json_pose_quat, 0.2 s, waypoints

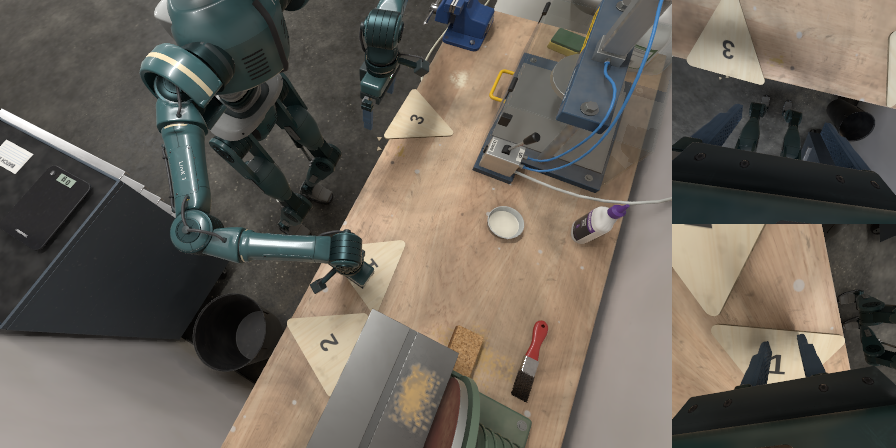R 520 -366 921, 0 0 -100, -99 15 0, 37. L 417 8 1089, 0 0 -100, 0 -100 0, 110. Camera 633 -510 1752, -24 28 -93, 88 47 -8
{"right": {"position": [0.520, -0.366, 0.921], "rotation": [0.001, 0.650, -0.760, 0.000], "gripper": 0.037}, "left": {"position": [0.417, 0.008, 1.089], "rotation": [0.000, 1.000, 0.000, 0.000], "gripper": 0.110}}

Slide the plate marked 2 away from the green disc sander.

{"right": {"position": [0.511, -0.394, 0.924], "rotation": [0.004, 0.662, -0.750, -0.001], "gripper": 0.024}, "left": {"position": [0.417, 0.009, 1.088]}}
